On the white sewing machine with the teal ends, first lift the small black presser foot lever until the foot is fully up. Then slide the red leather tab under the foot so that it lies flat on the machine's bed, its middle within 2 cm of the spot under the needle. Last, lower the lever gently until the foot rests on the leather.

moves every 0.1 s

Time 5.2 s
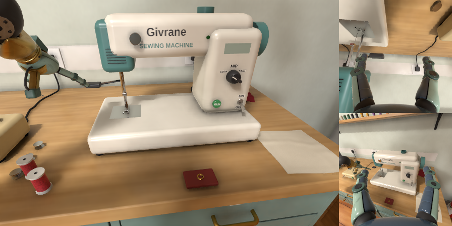C531 R545479288455510589589499545083t500450596i500549597e572529218 L443536333491577563401500486083t500550596i500451597e409511256

L500501500
L499508506
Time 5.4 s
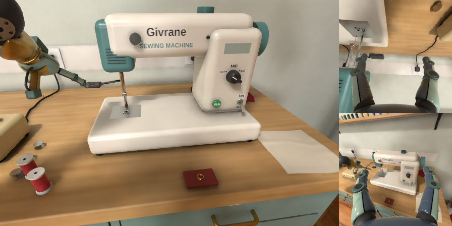C531 R545479288455510589589499545083t500450596i500549597e572529218 L443537333491577563401500486083t500550596i500451597e409511256

L497517512
L496524518
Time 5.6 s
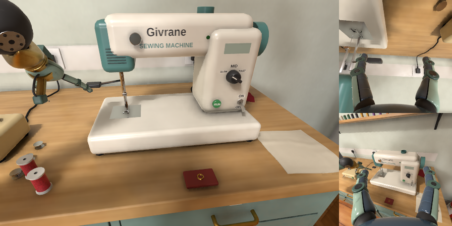C531 R545479289455510589589499545083t500450596i500549597e572529218 L443542337491577563401500486083t500550596i500451597e410511257

L496524521
L496515521
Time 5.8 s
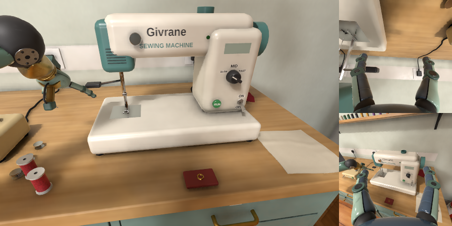C531 R545479289455510589589499545083t500450596i500549597e572529218 L442547342491577563401500486083t500550596i500451597e411513260

L497503518
L499492510
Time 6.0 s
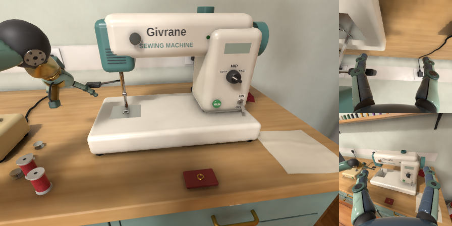C531 R545479288455510589589499545083t500450596i500549597e572529218 L441547345491577563401500486083t500550596i500451597e412513264

L500486503
L500485499
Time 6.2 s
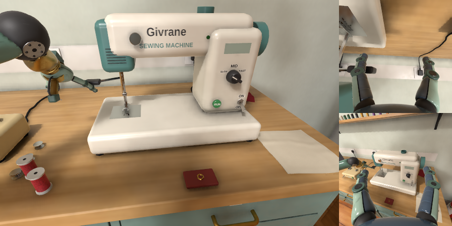C531 R545479288455510589589499545083t500450596i500549597e572529218 L441544346491577563401500486083t500550596i500451597e411512265

L500487499
L500489499
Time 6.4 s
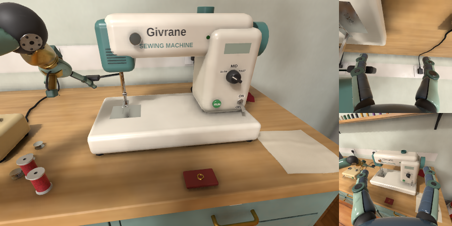C531 R545479288455510589589499545083t500450596i500549597e572529218 L441542346491577563401500486083t500550596i500451597e411511265

L500490499
hold
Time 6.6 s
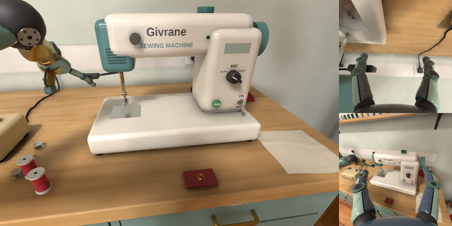C531 R545479288455510589589499545083t500450596i500549597e572529218 L441540346491577563401500486083t500550596i500451597e410510265

hold
hold
L505498487
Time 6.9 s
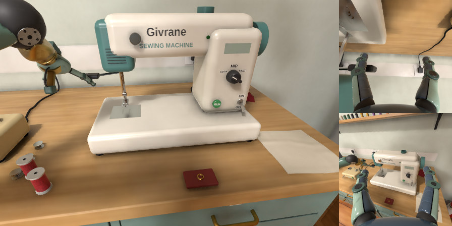C531 R545479288455510589589499545083t500450596i500549597e572528218 L441540346491577563401499486083t500550596i500451597e410510265

L511500475i500499499
L524505469499499500500
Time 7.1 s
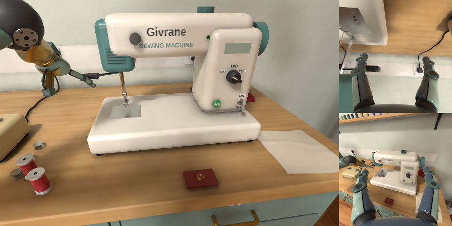C531 R545479288455510589589499545083t500450596i500549597e572529218 L443540341491577564401500486083t500550596i500451597e410511262

L538509470498500500500
L547510473497500499500
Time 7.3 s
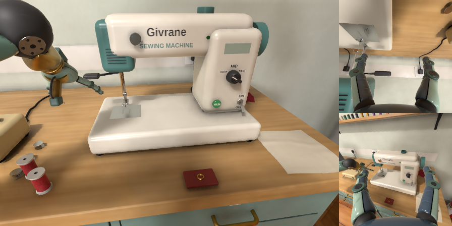C531 R545479288455510589589499545083t500450596i500549597e572529218 L451542335491578562401499486083t500550596i500451596e412514262

L549510474497500499500
L550510475497500499500i500500501
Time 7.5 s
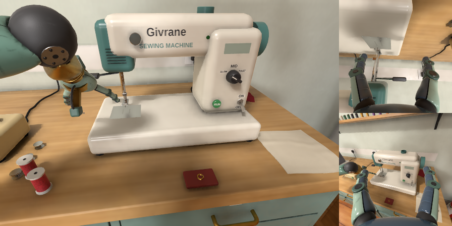C531 R545479289455510589589499545083t500450596i500549597e572529218 L461545330491579561401500486083t500550596i500451596e415517265

L550511475496500499500
L550511475496500500500
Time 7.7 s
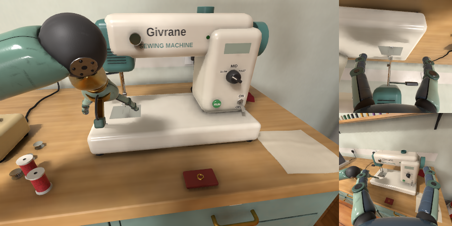C531 R545479288455510589589499545083t500450596i500549597e572529218 L472547324492581558401500485083t500550596i500450597e421522269

L550511475497500500500i500501500
L550512476497500499500
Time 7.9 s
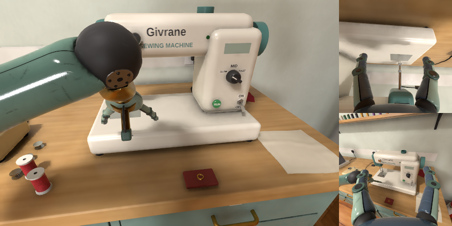C531 R545479288455510589589499545083t500450596i500549597e572529218 L483550319491582557401500485083t500550596i500451597e430528272

L550514476497500499500
L548517476497501500500
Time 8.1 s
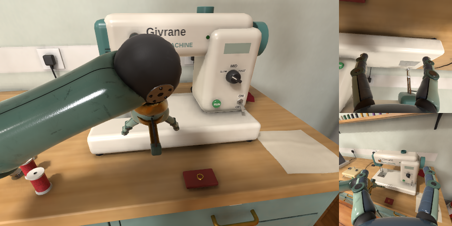C531 R545479288455510589589499545083t500450596i500549597e572529218 L493553315492583555401500485083t500550596i500451597e439534272

L545521478497501500500
L541525480496500499500
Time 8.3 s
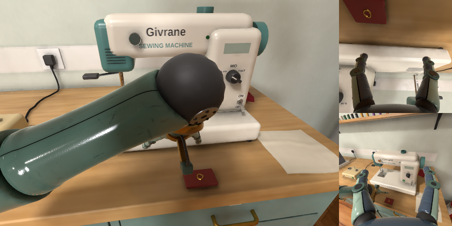C531 R545479288455510589589499545083t500450596i500549597e572529218 L503557310492584553401499486083t500550596i500451597e448538271

L536526481497500499500
L528522485498500499500
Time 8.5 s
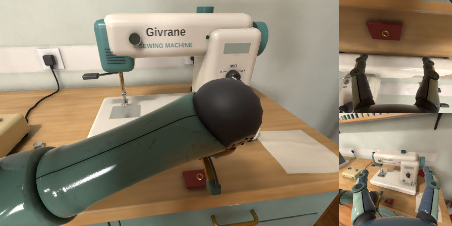C531 R545479288455510589589499545083t500450596i500549597e572529218 L511563306492586551401500485083t500550596i500451597e455540269

L519516490
L510509494499500500500
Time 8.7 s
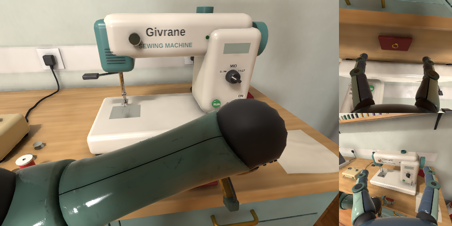C531 R545479288455510589589499545083t500450596i500549597e572529218 L516567304493586550401500485083t500550596i500451597e459541267

hold
hold
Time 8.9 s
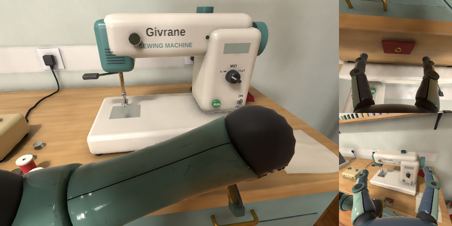C531 R545479288455510589589499545083t500450596i500549597e572529218 L517568304492586550401500486083t500550596i500451597e460541267

hold
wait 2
L498500500
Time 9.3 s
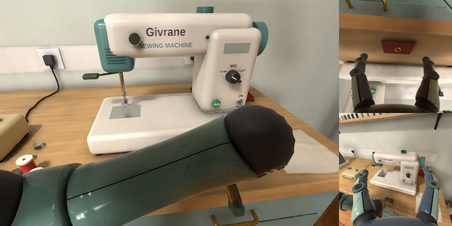C531 R545479288455510589589499545083t500450596i500549597e572529218 L517568304492587550401500486083t500550596i500451597e460541267

hold
hold
hold
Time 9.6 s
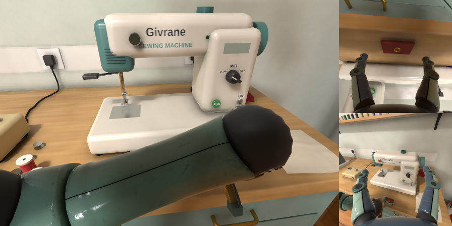C531 R545479288455510589589499545083t500450596i500549597e572529218 L516568304493587550401500486083t500550596i500451597e459541267

L498507501
L497515502
